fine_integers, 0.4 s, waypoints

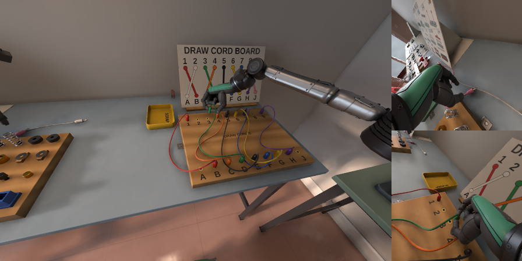R 638 -176 854, -17 24 -95, 76 65 3, 2, tips 17 34 106, 18 57 109, 7 45 63, -10 43 56, -22 42 51. L 640 511 874, 1 0 -100, -36 -93 0, 12, tips 15 -28 124, 15 -66 125, 7 -44 74, -10 -40 66, -21 -39 60. Base. Camera 215 -18 1164, 71 -18 -69, -19 -98 6
63761,-17606,85373,-11941,-26154,-2253,202,1746,3372,10641,1837,5677,10857,655,4471,6325,-978,4333,5573,-2204,4173,5122,64030,51092,87439,-30872,5779,-136,1154,1459,-2814,12442,1509,-6551,12531,660,-4386,7412,-988,-4011,6588,-2120,-3877,5980,0,0,0

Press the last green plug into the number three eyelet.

63257,-16915,85001,-11895,-26114,-2435,0,1840,4569,10052,2135,4357,10192,656,4474,6318,-987,4356,5554,-2149,4108,5135,64029,51076,87448,-30870,5789,-135,1112,1468,-2802,12445,1499,-6524,12524,653,-4347,7386,-993,-4008,6595,-2094,-3880,5988,1,-2,1
